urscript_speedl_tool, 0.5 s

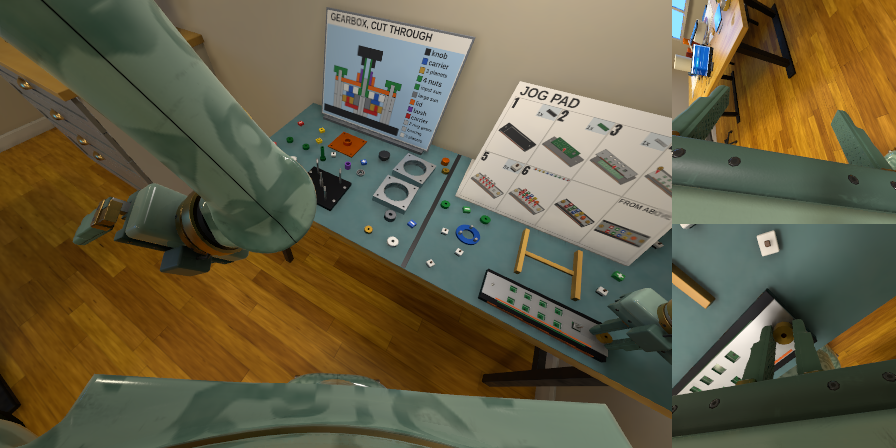R 526 509 81, 0 100 2, 45 2 -89, 20. L -232 265 145, -85 53 7, 53 83 18, 110. Base. Camera 1312, 0 83 56, 100 0 0

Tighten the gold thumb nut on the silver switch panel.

speedl(in_tool([-0.001, 0.001, 0.000, -0.01, 0.01, 2.06]), a=5) # right
rq_move(222) # right
speedl(in_tool([0.000, 0.000, 0.000, 0.00, 0.00, 0.00]), a=5) # left
rq_move(0) # left
set_base([0.000, 0.000, 0.000])
